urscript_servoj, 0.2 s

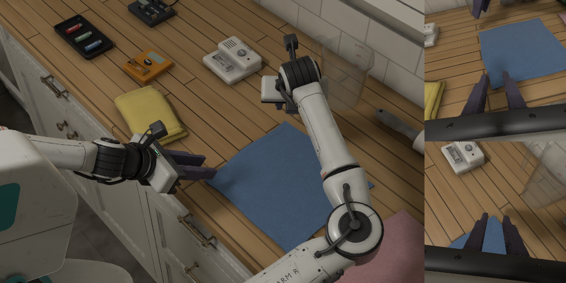R joints 118 57 -103 78 -89 72 20, 637 -402 99, 56 2 -83, 2 -100 0, 32. L joints 149 -16 -131 96 -78 7 -114, 468 -227 74, 48 -60 -64, -78 -63 0, 32. Torso joints 243. Camera -299 -338 1033, 66 8 -75, 8 -100 -3
servoj([2.0529, 0.9988, -1.7901, 1.3659, -1.5505, 1.2509, 0.3515]) # right
rq_move(191) # right
servoj([2.6063, -0.2759, -2.2876, 1.6765, -1.3527, 0.1281, -1.9905]) # left
rq_move(192) # left
set_torso([0.243])

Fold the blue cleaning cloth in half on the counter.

servoj([2.0115, 1.0092, -1.7964, 1.3797, -1.5713, 1.2015, 0.3603]) # right
